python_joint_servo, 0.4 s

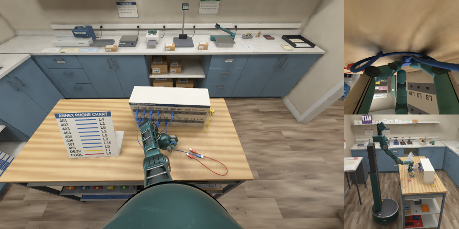R joints -17 32 49 -26 -112 32, 532 -17 22, 32 -65 -69, 93 7 36, 13, tips 0 -9 153, 20 12 153, -11 6 153. Torso joints 818. Base. Head 0 50. Camera 107 0 809, 64 0 -77, 0 -100 0
arm.servo_j([-0.300, 0.566, 0.847, -0.459, -1.953, 0.561])
arm.gripper.move(0.013)
arm.move_thumb(0.000, -0.009, 0.153)
arm.move_index(0.020, 0.012, 0.153)
arm.move_middle(-0.011, 0.006, 0.153)
torso.move(0.818)
base.move(0.000, 0.000, 0.000)
head.move(0.000, 0.872)

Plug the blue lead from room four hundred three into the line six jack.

arm.servo_j([-0.300, 0.569, 0.838, -0.458, -1.948, 0.563])
arm.gripper.move(0.014)
arm.move_thumb(0.000, -0.009, 0.150)
arm.move_index(0.023, 0.013, 0.153)
arm.move_middle(-0.010, 0.006, 0.152)
